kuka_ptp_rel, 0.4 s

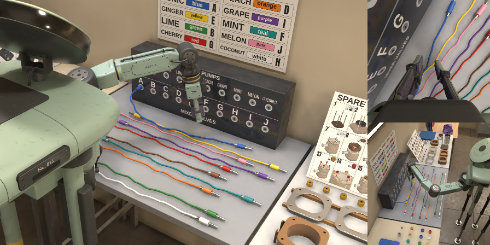R joints -44 101 79 87 -103 -89 11, 807 -49 98, 12 -18 -98, -83 -55 0, 28. Torso joints 617. Base. Camera -423 -712 923, 73 43 -52, 53 -85 4

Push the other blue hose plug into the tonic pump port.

PTP_REL {A1 10.84, A2 -1.38, A3 1.18, A4 -7.15, A5 0.67, A6 -0.76, A7 8.11}
SET_torso({t1 2.8})
